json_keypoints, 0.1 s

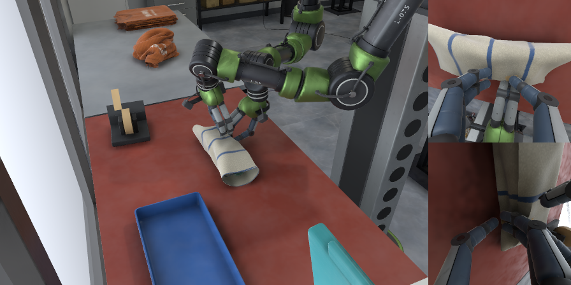R 400 -56 25, 57 -1 -82, 82 -1 57, 3, tips 0 -11 145, 12 9 146, -12 11 146. L 440 -38 80, -21 20 -96, -1 -98 -20, 31, tips 0 25 145, 12 -23 146, -12 -23 146. Base. Camera 752 765 635, -27 -77 -57, -93 36 -4
{"right": {"points": [331.1, -54.5, 123.6, 390.5, -55.8, 18.6, 409.6, -56.0, 32.0], "thumb": [0.0, -10.6, 145.1], "index": [11.5, 8.9, 146.1], "middle": [-11.5, 10.7, 146.1]}, "left": {"points": [465.2, -61.9, 194.6, 440.1, -62.8, 74.5, 440.7, -13.0, 84.7], "thumb": [0.0, 25.1, 145.5], "index": [11.5, -22.8, 146.2], "middle": [-11.5, -22.9, 146.3]}, "base": [0.0, 0.0, 0.000]}

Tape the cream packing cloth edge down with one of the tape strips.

{"right": {"points": [331.8, -54.7, 122.9, 392.3, -55.9, 18.8, 408.7, -56.1, 30.2], "thumb": [0.0, -6.4, 143.8], "index": [11.5, 5.9, 145.7], "middle": [-11.5, 8.6, 145.7]}, "left": {"points": [464.9, -62.0, 192.9, 439.7, -62.0, 72.9, 440.5, -13.0, 83.2], "thumb": [0.0, 24.1, 145.4], "index": [11.5, -22.9, 146.1], "middle": [-11.5, -23.0, 146.2]}, "base": [-0.1, 0.1, 0.000]}
